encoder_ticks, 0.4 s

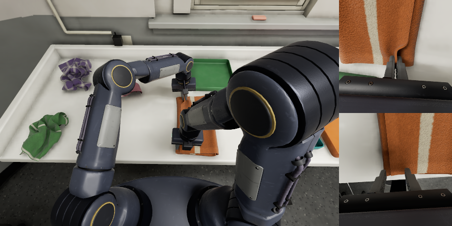R joints -62 37 -38 131 17 27 16, 298 -58 46, 0 7 -100, -4 -100 -7, 40. L joints -16 71 21 56 -36 65 -139, 576 -78 31, 0 -11 -99, 4 99 -11, 3. Torso joints 529. Base. Head 0 56. Camera 44 0 681, 56 0 -83, 0 -100 0
1343,2473,1619,3539,2240,2352,2227,40,1864,2861,2290,2683,1635,2791,465,3,529,0,0,2048,2049,2686

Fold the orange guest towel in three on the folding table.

1343,2473,1619,3539,2239,2352,2227,40,1979,2828,2366,2772,1685,2678,394,2,529,0,0,2048,2048,2686
